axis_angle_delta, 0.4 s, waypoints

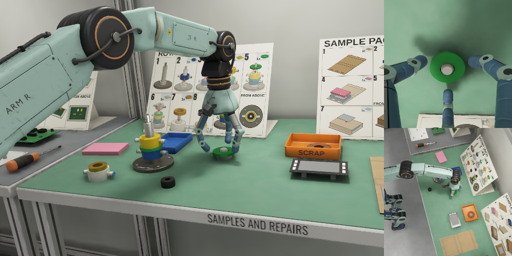R 619 -195 36, 0 0 -100, 50 87 0, 71, tips 0 -43 146, 37 21 146, -38 22 146. Camera -226 -483 352, 88 39 -28, 38 -92 -9

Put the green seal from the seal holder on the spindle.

position: 0.0 -0.1 -1.2; gripper: 7.1; thumb: 0.0 0.0 0.0; index: 0.0 0.0 0.0; middle: 0.0 0.0 0.0
